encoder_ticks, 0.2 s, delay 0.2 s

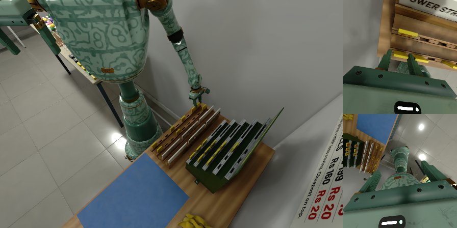R joints 122 25 -93 106 -96 112 -136, 342 -65 715, 0 0 -100, 0 -100 0, 110. L joints -39 11 23 70 40 -32 19, 4 477 57, 17 18 -97, 74 -67 0, 43. Torso joints 711. Base. Camera 728 337 959, -57 -4 -82, -3 100 -3
3436,2327,988,3253,957,3325,505,110,1603,2174,2313,2846,2504,1687,2261,43,711,0,0,2048

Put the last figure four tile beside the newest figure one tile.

3436,2327,988,3253,957,3325,505,110,1605,2174,2312,2841,2503,1688,2260,43,711,0,0,2048
